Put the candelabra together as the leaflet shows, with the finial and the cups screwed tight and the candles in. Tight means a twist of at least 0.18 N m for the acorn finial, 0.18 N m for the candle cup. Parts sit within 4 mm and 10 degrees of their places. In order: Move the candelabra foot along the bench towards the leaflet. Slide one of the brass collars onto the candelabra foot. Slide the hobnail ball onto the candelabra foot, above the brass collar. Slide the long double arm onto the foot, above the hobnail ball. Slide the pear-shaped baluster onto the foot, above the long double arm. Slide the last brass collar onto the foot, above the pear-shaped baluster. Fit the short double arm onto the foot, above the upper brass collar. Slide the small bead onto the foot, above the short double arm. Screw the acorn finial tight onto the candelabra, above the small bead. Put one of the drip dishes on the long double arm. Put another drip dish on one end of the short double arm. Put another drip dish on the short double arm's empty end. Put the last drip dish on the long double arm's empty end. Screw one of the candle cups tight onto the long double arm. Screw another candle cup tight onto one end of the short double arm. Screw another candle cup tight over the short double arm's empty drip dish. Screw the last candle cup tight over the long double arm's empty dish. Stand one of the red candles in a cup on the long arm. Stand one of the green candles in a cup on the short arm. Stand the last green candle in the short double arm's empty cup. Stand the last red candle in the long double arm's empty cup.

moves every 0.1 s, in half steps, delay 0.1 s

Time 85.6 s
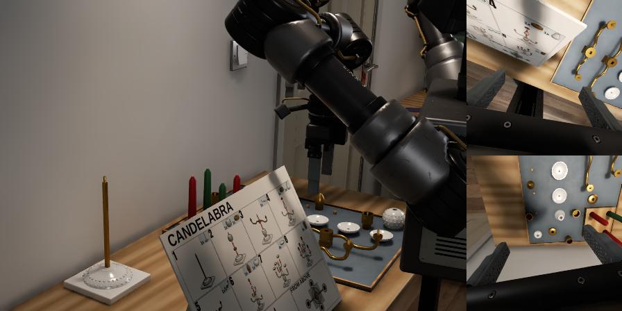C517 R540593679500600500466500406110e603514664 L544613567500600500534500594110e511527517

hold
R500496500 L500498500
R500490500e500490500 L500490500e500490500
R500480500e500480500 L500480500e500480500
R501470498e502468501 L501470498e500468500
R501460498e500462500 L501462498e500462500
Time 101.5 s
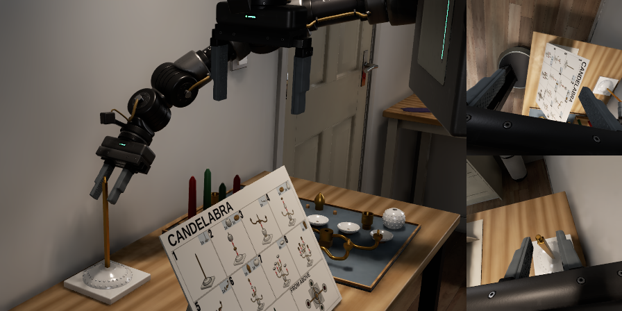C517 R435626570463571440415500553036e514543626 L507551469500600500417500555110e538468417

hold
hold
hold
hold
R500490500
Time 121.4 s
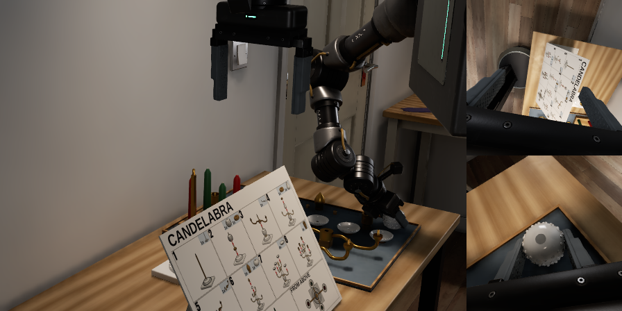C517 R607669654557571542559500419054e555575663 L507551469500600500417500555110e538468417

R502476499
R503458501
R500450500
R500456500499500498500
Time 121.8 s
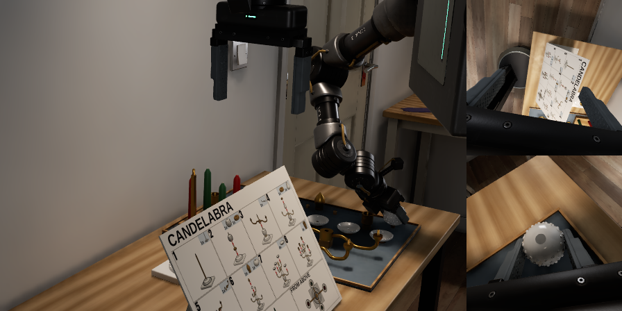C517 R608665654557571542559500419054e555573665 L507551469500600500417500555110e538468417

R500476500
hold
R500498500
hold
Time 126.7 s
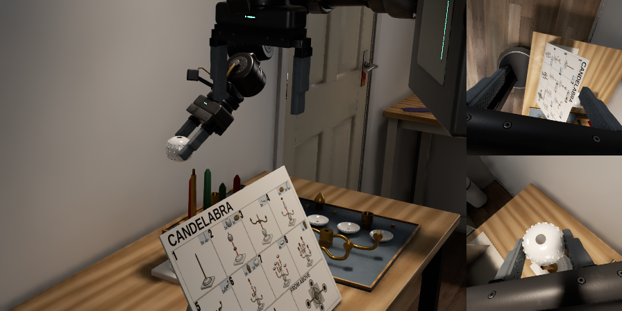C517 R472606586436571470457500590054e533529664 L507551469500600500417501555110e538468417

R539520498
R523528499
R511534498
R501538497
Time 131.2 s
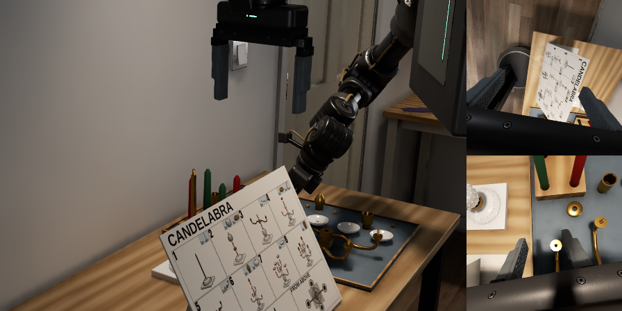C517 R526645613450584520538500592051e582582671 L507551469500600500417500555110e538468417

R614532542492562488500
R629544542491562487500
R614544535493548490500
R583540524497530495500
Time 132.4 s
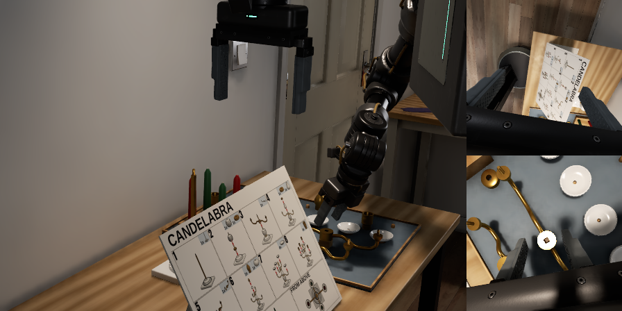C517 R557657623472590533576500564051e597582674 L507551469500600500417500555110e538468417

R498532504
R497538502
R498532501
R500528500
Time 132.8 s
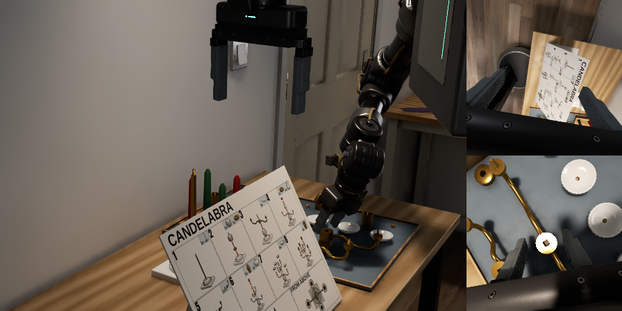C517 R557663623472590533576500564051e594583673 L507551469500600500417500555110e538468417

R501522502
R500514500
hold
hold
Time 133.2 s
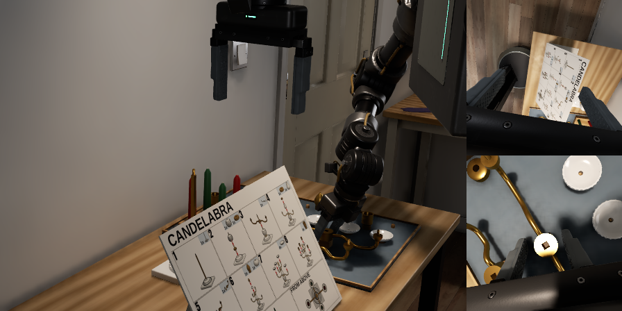C517 R557667623472590533576500565051e589583672 L507551469500600500417500555110e538468417

hold
hold
R500500500500500500469
hold
hold
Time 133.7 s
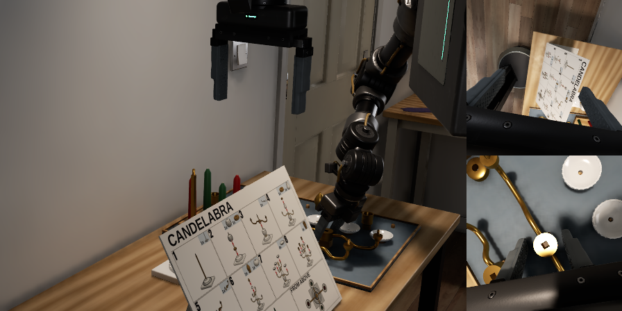C517 R557667623472590533576500564051e589583672 L507551469500600500417500555110e538468417

hold
hold
hold
R500496500
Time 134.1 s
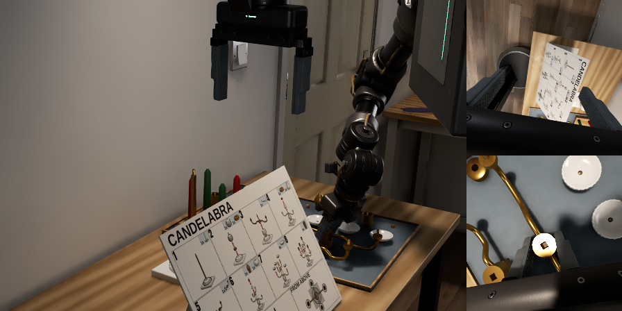C517 R557667624472590533576500564031e589583672 L507551469500600500417500555110e538468417

R502480499
R502462499
R502450499
R501450502
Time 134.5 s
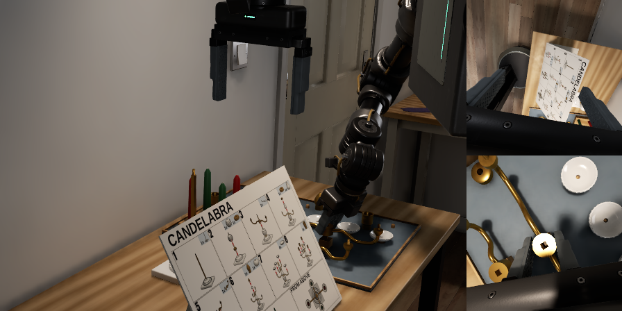C517 R557662623472590533576500564031e594583673 L507551469500600500417501555110e538468417

R499466503
hold
R497496499
hold
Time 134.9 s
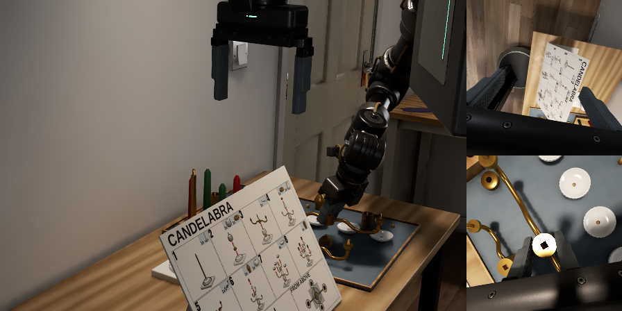C517 R557657624472590533576500565031e599582674 L507551469500600500417500555110e538468417

hold
R485486484501490502500
R464468471504476502500
R432438463508454509500
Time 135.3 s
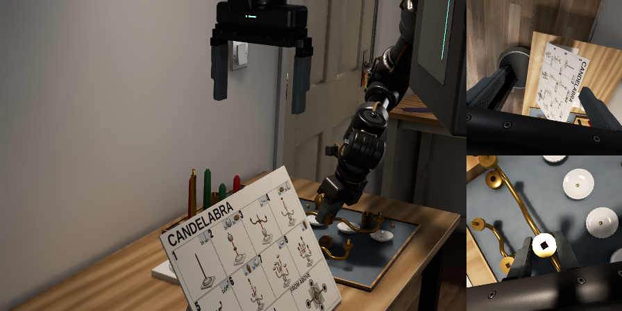C517 R555655622470590532573500568031e598583674 L507551469500600500417500555110e538468417

R412418462513436516500
R402412464510426519500
R409422464508424519500
R430438474503434512500
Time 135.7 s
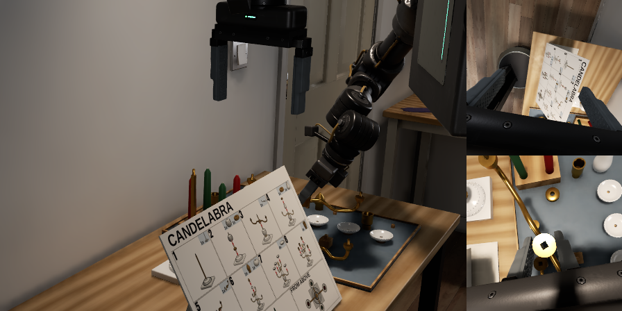C517 R538640615449584520537500593031e587580674 L507551469500600500417501555110e538468417

R453456483502452503500e453450524
R467470486501466497500e461442528
R468470485499470498500e441428523
R470468487499470498500e438430515
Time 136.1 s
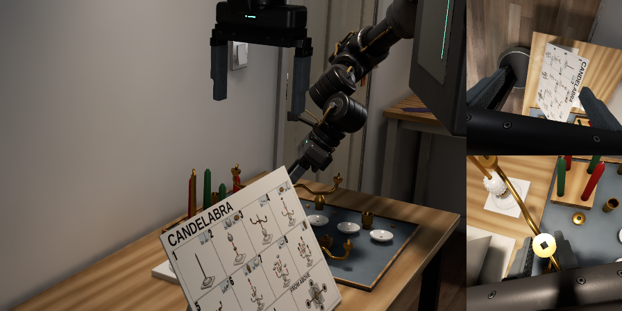C517 R528631611442582503505500600031e576569679 L507551469500600500417500555110e538468418

R468468488501468497500e451444513
R457460478502456492500e440440504
R443448473504442485500e427424495
R429434468507434481500e420416488
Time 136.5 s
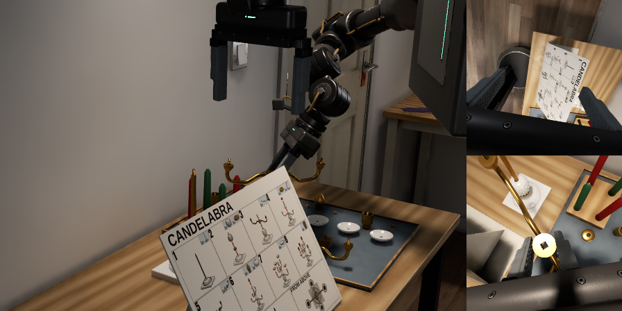C517 R521624607447584488478500597031e565557681 L507551469500600500417501555110e538468418

R414424461508434480500e416420479
R396416451507442486500e407428458
R382420441504466492500
R383438436
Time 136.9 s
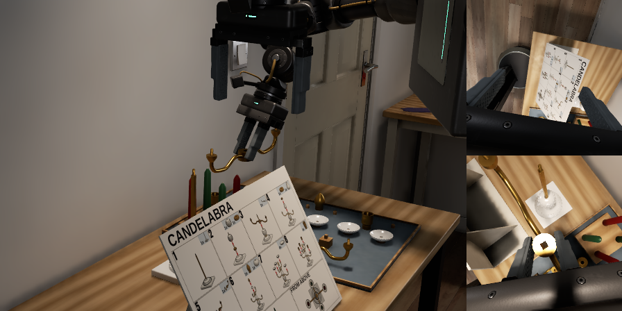C517 R503609599465590474440500580031e548541676 L507551469500600499417500555110e538468418

R400470437
R425498449
R457522468
R481528486
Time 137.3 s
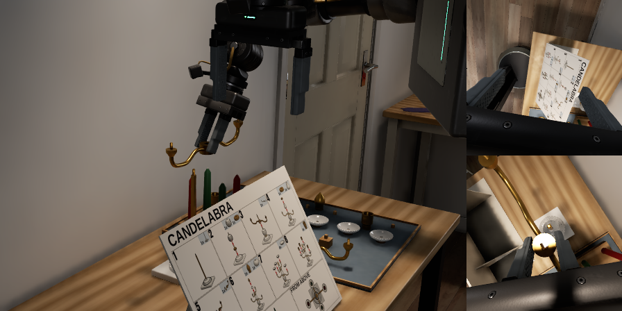C517 R484605587467590473438500578031e532537663 L507551469500600500417500555110e538468418

R498522497
hold
hold
hold
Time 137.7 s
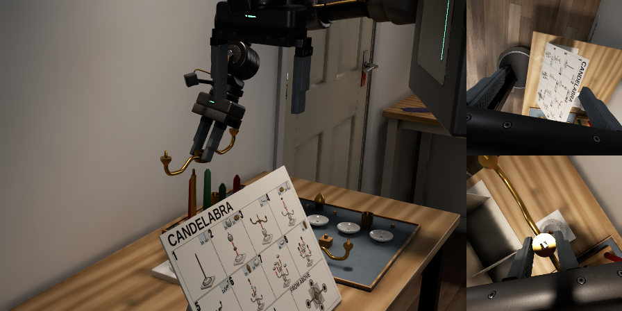C517 R483608586466590473438500579031e531540660 L507551469500600499417500555110e538468418

R483506497
R471512495
R473520496
R486526497
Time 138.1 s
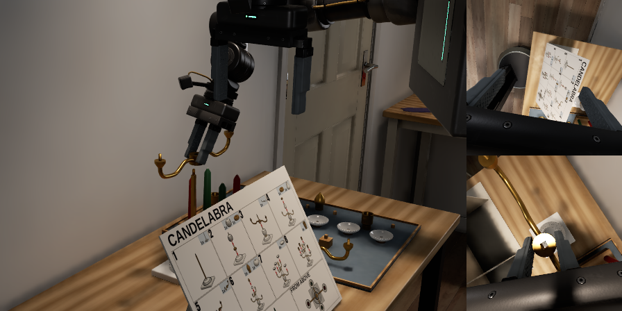C517 R479610586466590473438500579031e530541659 L507551469500600500417500555110e538468417

R499530498
R503534501
R502546499
R501560502
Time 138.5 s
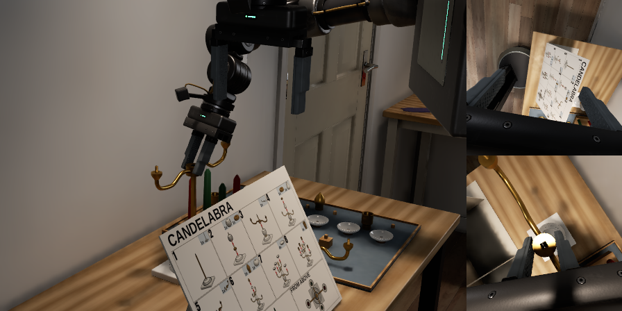C517 R479617586466590473438500579031e530545658 L507551469500600500417500555110e538468417

R500572500
R502576499
R503578498
R503578498
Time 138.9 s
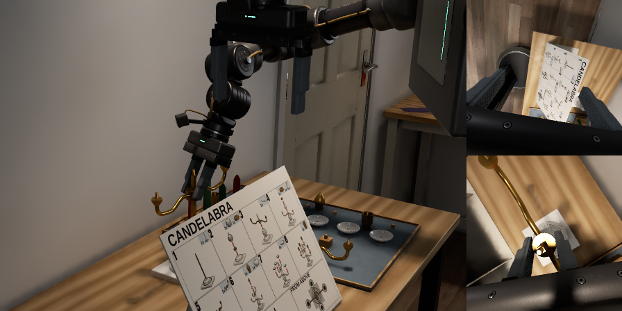C517 R479631586466590473438500579031e533553656 L507551469500600500417501555110e538468417

R503572498
R503562498
R503546498
R503528498
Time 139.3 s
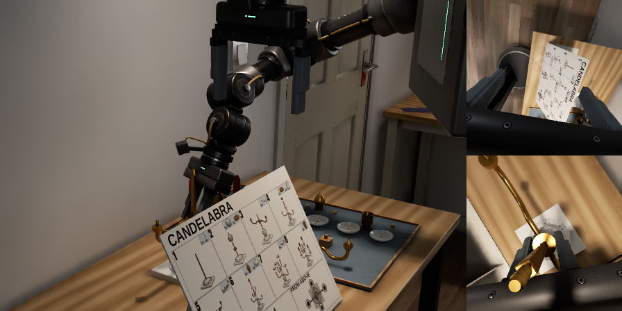C517 R479645586466590474439500579031e535561654 L507551469500600500417500555110e538468417

R503512498
hold
hold
hold
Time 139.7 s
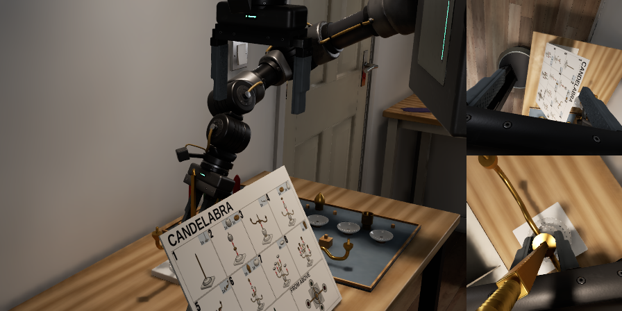C517 R479648586465590473439500579031e536563653 L507551469500600500417500555110e538468417

R503502498500500500519
hold
hold
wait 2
R500498500
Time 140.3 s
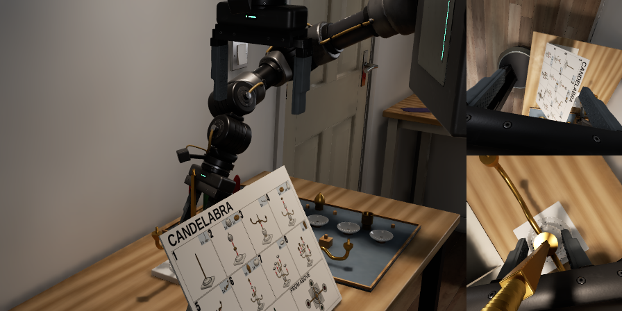C517 R479648585465590473439500579050e536564653 L507551469500600500417500555110e538468417

R503496501
R514488510
R527476523e514480532
R533464536
R534456547500500500504
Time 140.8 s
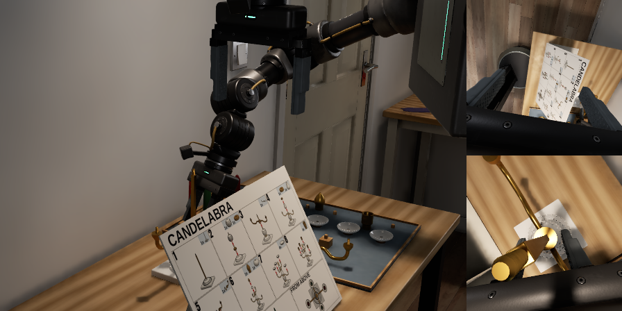C517 R482646587465590473439500579050e537562656 L507551469500600500417500555110e538468417

R538444571
R544436591
R550436611
R553446621
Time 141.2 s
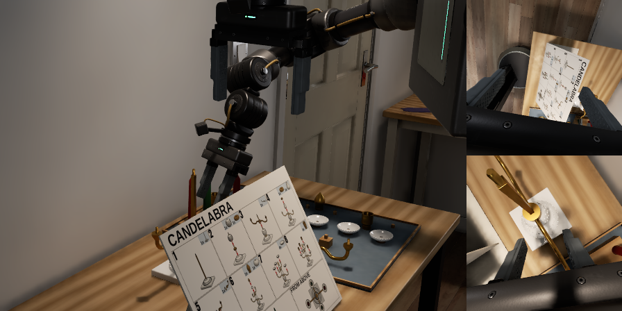C517 R489635600465590474439499579054e545554669 L507551469500600500417501555110e538468417

R554464625497494502500
R553480628493488507500
R553500628488482511500
R554516625486478514500
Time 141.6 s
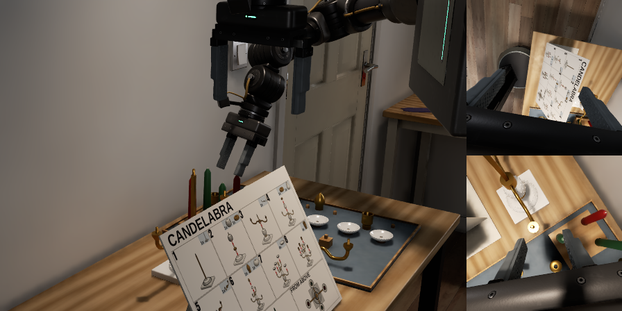C517 R500627625464589470436500577054e566544686 L507551469500600500417500555110e538468417

R550536623484476515500
R547552618482474517500
R544570613482474517500
R544580606481474515500
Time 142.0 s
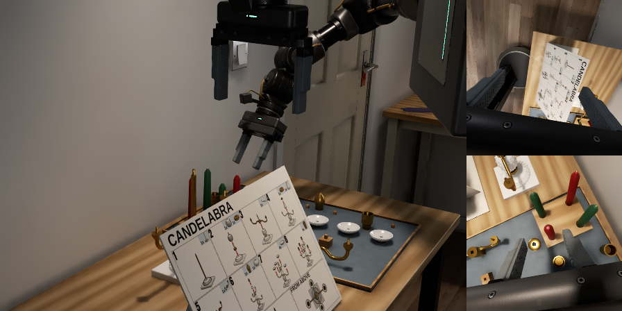C517 R510633649462581455424500565054e585540693 L507551469500600500417500555110e538468417

R539584587483478511500
R534580569487484509500
R522562543493492504500
R514542524498496501500
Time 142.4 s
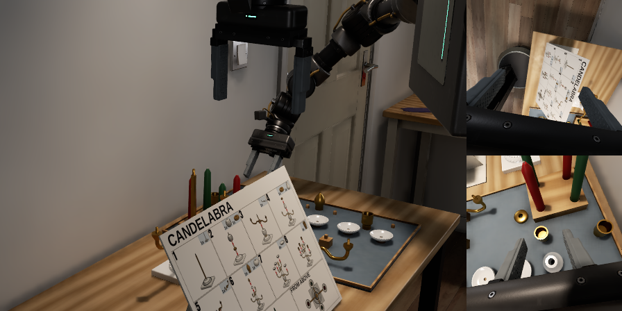C517 R517649667463572441415500553054e584549690 L507551469500600500417500555110e538468417

R506520508
R502508503
hold
hold
